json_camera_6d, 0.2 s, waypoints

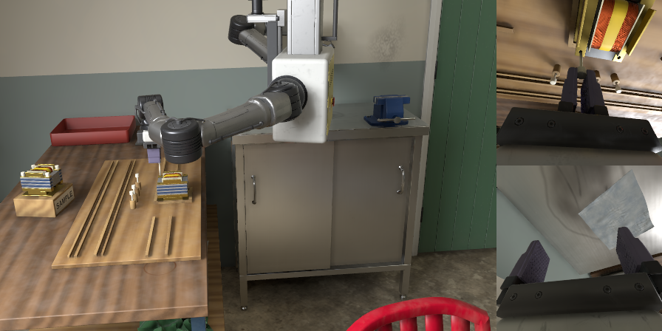R 277 -446 2408, 2 94 35, -21 34 -92, 94. L -304 -23 1724, 2 94 35, 8 34 -94, 10. Base. Camera 703, -2 -94 -35
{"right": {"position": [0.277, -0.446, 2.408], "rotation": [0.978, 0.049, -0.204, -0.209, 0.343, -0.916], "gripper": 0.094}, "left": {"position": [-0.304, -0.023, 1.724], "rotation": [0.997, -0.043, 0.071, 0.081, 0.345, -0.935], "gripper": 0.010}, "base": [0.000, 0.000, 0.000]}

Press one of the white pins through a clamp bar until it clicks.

{"right": {"position": [0.277, -0.446, 2.408], "rotation": [0.978, 0.049, -0.204, -0.209, 0.343, -0.916], "gripper": 0.094}, "left": {"position": [-0.305, -0.020, 1.725], "rotation": [0.997, -0.043, 0.071, 0.081, 0.345, -0.935], "gripper": 0.000}, "base": [0.000, 0.000, 0.000]}
